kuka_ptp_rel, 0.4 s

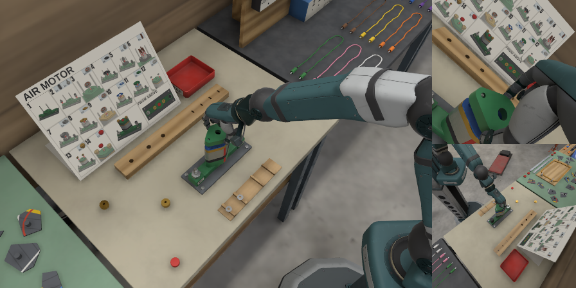R joints 42 20 112 8 1, 490 -371 152, 5 -4 -100, 73 -68 7, 34, tips 16 13 124, 14 79 125, 7 45 63. Torso joints 630. Base. Camera 514 238 964, -2 -58 -82, -100 3 0

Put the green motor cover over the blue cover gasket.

PTP_REL {A1 -0.04, A2 0.47, A3 -0.41, A4 0.46, A5 -0.17}
GRIP(19.0)
